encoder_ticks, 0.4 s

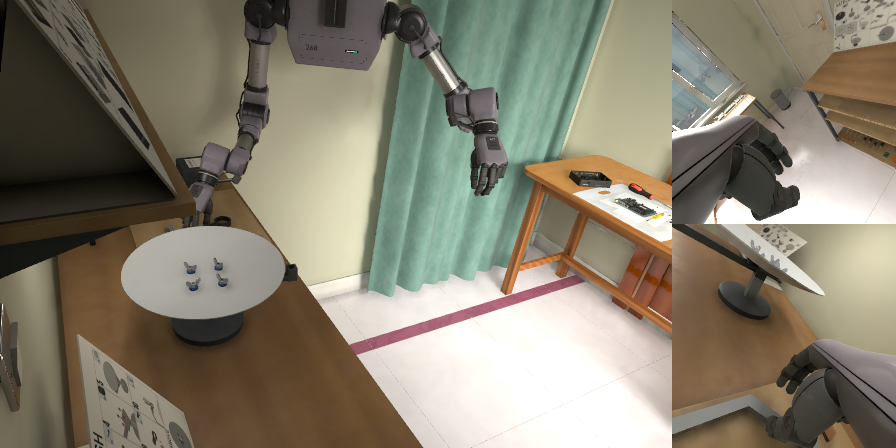R joints -11 5 97 -11 -48 25, 426 -332 65, 6 -1 -100, 95 -31 6, 37, tips 15 21 124, 23 73 126, 5 73 125, -11 40 66, -27 38 60. L joints -1 43 124 27 -82 33, 461 419 307, 0 0 -100, -98 -20 0, 23, tips 15 -28 124, 22 -66 125, 5 -65 125, -11 -40 66, -27 -38 60. Torso joints 630. Base. Camera 1672 52 857, -87 1 -50, -4 100 9
1923,2102,3147,1919,1503,2337,37,15,21,124,23,73,126,5,73,125,-11,40,66,-27,38,60,2032,2535,3460,2351,1114,2422,23,15,-28,124,22,-66,125,5,-65,125,-11,-40,66,-27,-38,60,630,0,0,2048

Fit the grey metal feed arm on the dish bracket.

1925,2097,3111,1908,1537,2346,36,15,21,124,23,73,126,5,72,125,-11,40,67,-27,38,60,2032,2536,3460,2352,1114,2422,23,15,-28,124,22,-66,125,5,-65,125,-12,-40,66,-27,-38,60,630,0,0,2048
